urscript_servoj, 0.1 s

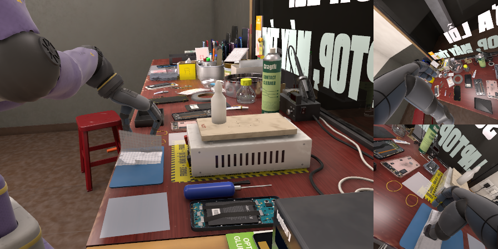R joints 6 28 -43 107 -15 -91 95, 363 -247 61, 1 1 -100, 66 -75 0, 43, tips 17 11 105, 26 70 106, 7 70 106. L joints 104 -4 -52 72 50 -115 59, 500 -28 636, 0 0 -100, -100 0 0, 83, tips 17 11 104, 26 -92 107, 7 -92 107. Torso joints 450. Camera -69 -799 315, 69 64 -34, 66 -75 -6
servoj([0.0980, 0.4898, -0.7587, 1.8614, -0.2593, -1.5920, 1.6594]) # right
rq_move(122) # right
set_thumb([0.017, 0.011, 0.105]) # right
set_index([0.026, 0.070, 0.106]) # right
set_middle([0.007, 0.070, 0.106]) # right
servoj([1.8192, -0.0763, -0.9091, 1.2645, 0.8755, -2.0111, 1.0264]) # left
rq_move(0) # left
set_thumb([0.017, 0.011, 0.104]) # left
set_index([0.026, -0.092, 0.107]) # left
set_middle([0.007, -0.092, 0.107]) # left
set_torso([0.450])

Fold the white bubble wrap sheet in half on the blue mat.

servoj([0.0819, 0.5053, -0.7748, 1.8217, -0.2654, -1.5381, 1.6975]) # right
rq_move(120) # right
set_thumb([0.017, 0.010, 0.105]) # right
set_index([0.026, 0.069, 0.106]) # right
set_middle([0.007, 0.069, 0.106]) # right
servoj([1.8180, -0.0757, -0.9095, 1.2650, 0.8752, -2.0103, 1.0265]) # left
